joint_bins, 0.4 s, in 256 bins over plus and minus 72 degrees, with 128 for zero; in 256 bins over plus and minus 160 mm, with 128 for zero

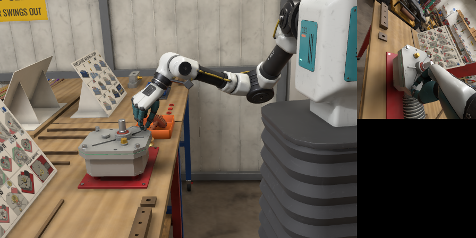R joints 4 43 117 48 -74 -25, 458 -355 1020, 17 -20 -97, 77 63 0, 0, tips 15 37 124, 16 59 126, 7 44 67, -10 40 59, -21 40 54. Torso joints 462. Base. Camera 445 833 1442, -8 -94 -32, -99 10 -4

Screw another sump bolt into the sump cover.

136 101 126 75 105 197 0 128 128 128 128 128 128 128 128 127 128 128 128 128 128 127 128 128 128 128
